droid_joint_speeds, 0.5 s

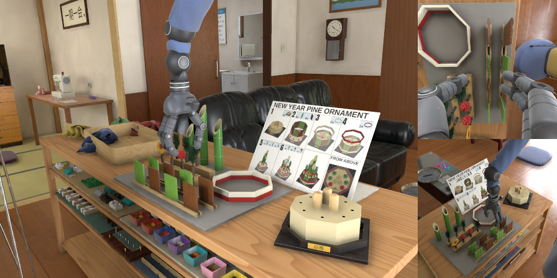R joints 95 26 -131 110 -52 -8 -4, 642 -133 177, 1 0 -100, -99 12 -1, 71, tips 0 -54 177, 15 40 178, -15 40 178. Torso joints 934. Camera -21 -967 476, 66 71 -25, 73 -69 -4

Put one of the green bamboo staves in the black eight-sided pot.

[-0.23, 0.12, 0.21, -0.07, -0.15, -0.11, -0.23, 0.78, 0.000, 0.036, 0.000, 0.000, -0.023, 0.000, 0.000, -0.023, 0.000, -0.001]
